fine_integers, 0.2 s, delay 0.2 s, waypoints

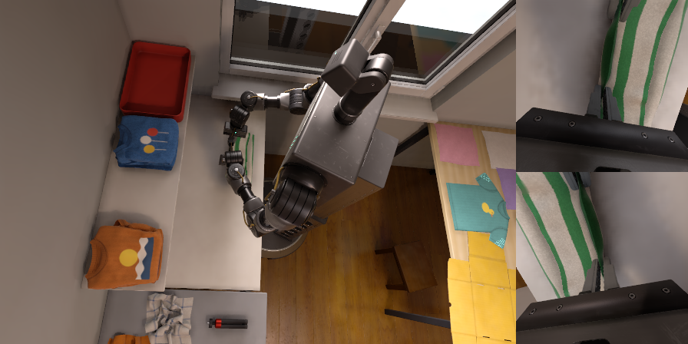R 394 -111 44, 2 18 -98, 93 35 9, 8. L 348 7 44, 15 -22 -96, -94 -33 -7, 6. Base. Camera 172 513 1434, 2 -36 -93, -89 -42 14
39408,-11142,4389,-17309,-25043,-2507,762,34836,701,4438,24563,-17558,3831,623,0,0,0

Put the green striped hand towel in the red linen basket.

38849,-11479,7347,-17099,-25477,-4872,475,34723,665,7372,24339,-18601,5572,661,14,0,0
